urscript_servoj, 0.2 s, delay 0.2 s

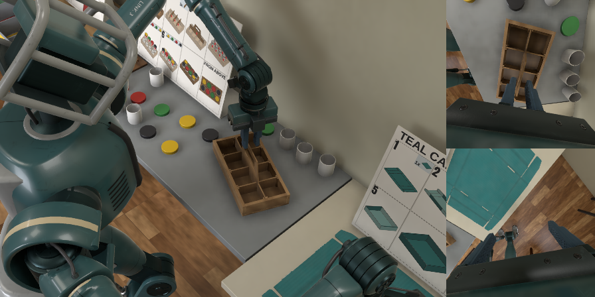R joints 95 54 -75 84 -89 109 -150, 500 -344 263, 0 0 -100, 0 -100 0, 110. L joints -51 140 36 113 111 -57 156, 419 227 130, 0 0 -100, 97 24 0, 20. Torso joints 357. Base. Camera 269 -727 1124, 6 68 -73, 100 -8 1
servoj([1.6552, 0.9500, -1.3124, 1.4684, -1.5530, 1.9010, -2.6126]) # right
rq_move(0) # right
servoj([-0.8835, 2.4428, 0.6329, 1.9724, 1.9377, -0.9997, 2.7307]) # left
rq_move(209) # left
set_torso([0.357])
set_base([0.000, 0.000, 0.0000])

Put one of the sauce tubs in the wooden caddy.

servoj([-0.7498, 2.2438, 0.5477, 2.1072, 1.8584, -1.0740, 2.4761]) # left
rq_move(116) # left
set_base([0.000, 0.000, -0.0001])
